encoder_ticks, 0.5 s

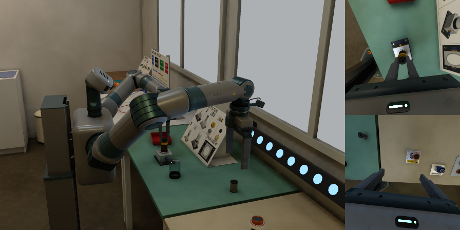R joints -21 133 28 85 129 -93 15, 541 -480 338, 0 0 -100, 0 -100 0, 128. L joints 120 55 -107 134 -73 84 164, 430 254 129, 0 0 -100, 100 -3 0, 25. Torso joints 552. Base. Camera 39 -1575 890, 22 92 -31, 97 -23 0
1808,3560,2369,3019,3519,988,2220,128,3409,2671,832,3569,1222,3008,3915,25,552,0,0,2048

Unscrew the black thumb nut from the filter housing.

1806,3560,2369,3019,3519,989,2220,128,3405,2671,843,3565,1226,3016,3839,36,552,0,0,2048
